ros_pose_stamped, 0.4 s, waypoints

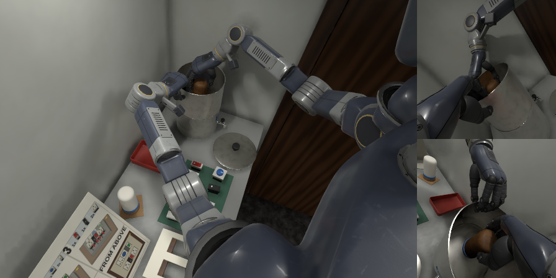R 643 -219 950, 0 -1 -100, 58 81 0, 44, tips 15 21 124, 21 81 126, 4 79 126, -13 72 122, -27 88 110. L 626 -128 970, 15 -44 -89, -28 84 -46, 4, tips 14 -37 124, 21 -55 125, 3 -57 125, -13 -67 121, -26 -79 108. Base. Camera 100 284 1638, 40 -43 -81, -64 -76 9
right_pose: {position: {x: 0.6432, y: -0.2194, z: 0.9501}, orientation: {x: 0.306, y: 0.952, z: -0.003, w: 0.002}}
right_gripper: {position: 0.0442}
right_thumb: {thumb_x: 0.0146, thumb_y: 0.0207, thumb_z: 0.1241}
right_index: {index_x: 0.0214, index_y: 0.0806, index_z: 0.1256}
right_middle: {middle_x: 0.0042, middle_y: 0.0792, middle_z: 0.1259}
right_ring: {ring_x: -0.0126, ring_y: 0.0719, ring_z: 0.1217}
right_little: {little_x: -0.0271, little_y: 0.0880, little_z: 0.1096}
left_pose: {position: {x: 0.6264, y: -0.1281, z: 0.9697}, orientation: {x: -0.158, y: 0.958, z: -0.236, w: 0.038}}
left_gripper: {position: 0.0040}
left_thumb: {thumb_x: 0.0142, thumb_y: -0.0369, thumb_z: 0.1240}
left_index: {index_x: 0.0212, index_y: -0.0545, index_z: 0.1250}
left_middle: {middle_x: 0.0034, middle_y: -0.0572, middle_z: 0.1245}
left_ring: {ring_x: -0.0125, ring_y: -0.0667, ring_z: 0.1206}
left_little: {little_x: -0.0261, little_y: -0.0789, little_z: 0.1080}
base: {forward: 0.0000, left: 0.0000, turn_left: 0.000}

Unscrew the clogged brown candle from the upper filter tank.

right_pose: {position: {x: 0.6416, y: -0.2182, z: 0.9527}, orientation: {x: 0.306, y: 0.952, z: -0.002, w: -0.001}}
right_gripper: {position: 0.0294}
right_thumb: {thumb_x: 0.0192, thumb_y: 0.0559, thumb_z: 0.1120}
right_index: {index_x: 0.0203, index_y: 0.0552, index_z: 0.1204}
right_middle: {middle_x: 0.0050, middle_y: 0.0629, middle_z: 0.1215}
right_ring: {ring_x: -0.0126, ring_y: 0.0718, ring_z: 0.1217}
right_little: {little_x: -0.0269, little_y: 0.0883, little_z: 0.1095}
left_pose: {position: {x: 0.6266, y: -0.1280, z: 0.9694}, orientation: {x: -0.161, y: 0.957, z: -0.238, w: 0.038}}
left_gripper: {position: 0.0310}
left_thumb: {thumb_x: 0.0151, thumb_y: -0.0230, thumb_z: 0.1240}
left_index: {index_x: 0.0213, index_y: -0.0697, index_z: 0.1249}
left_middle: {middle_x: 0.0036, middle_y: -0.0693, middle_z: 0.1244}
left_ring: {ring_x: -0.0125, ring_y: -0.0766, ring_z: 0.1216}
left_little: {little_x: -0.0275, little_y: -0.0901, little_z: 0.1090}
